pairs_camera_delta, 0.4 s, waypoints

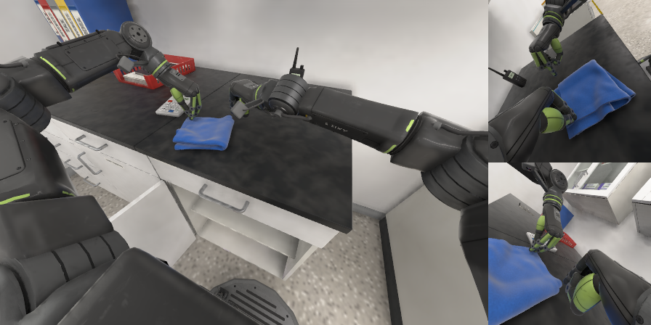R -32 -164 513, -31 28 91, -48 -87 11, 0, tips 21 44 80, 17 48 124, 6 43 75, -10 40 66, -22 39 60. L -179 -157 542, -2 70 71, -100 -4 2, 0, tips 12 -50 123, 21 -50 125, 3 -49 126, -13 -47 122, -28 -49 109. Camera 1194, 0 -70 -71

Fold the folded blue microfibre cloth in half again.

R: position x=+0 y=+0 z=+0 grip=+1 thumb thumb_x=+1 thumb_y=+1 thumb_z=+0 index index_x=+0 index_y=+0 index_z=+0 middle middle_x=+0 middle_y=+0 middle_z=+0 ring ring_x=+0 ring_y=+0 ring_z=+0 little little_x=+0 little_y=+0 little_z=+0 | L: position x=+8 y=-4 z=-6 rotation rx=-0.1 ry=+3.0 rz=-2.9 grip=+17 thumb thumb_x=+3 thumb_y=+19 thumb_z=+1 index index_x=+1 index_y=-11 index_z=+0 middle middle_x=+0 middle_y=-13 middle_z=+0 ring ring_x=+1 ring_y=-15 ring_z=+0 little little_x=+0 little_y=-14 little_z=+0
